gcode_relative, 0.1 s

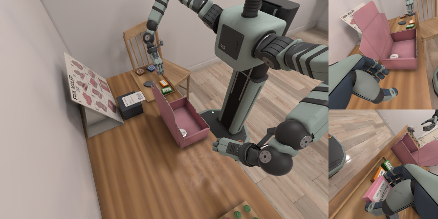R 399 -271 868, 0 0 -100, 1 100 0, 53, tips 13 7 105, 18 72 105, 3 72 105, -10 72 102. L 430 390 973, -33 -27 -91, -63 78 0, 31, tips 13 -18 104, 18 -60 105, 3 -61 105, -10 -62 102. Base. Camera 724 565 1528, -24 -60 -76, -90 43 -6

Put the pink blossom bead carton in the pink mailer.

T1 G91 G1 X5.9 Y24.4 Z5.4 A0.0 B0.0 C0.0 S38.5
T2 G91 G1 X0.5 Y0.5 Z-0.4 A0.0 B0.0 C0.0 S31.0
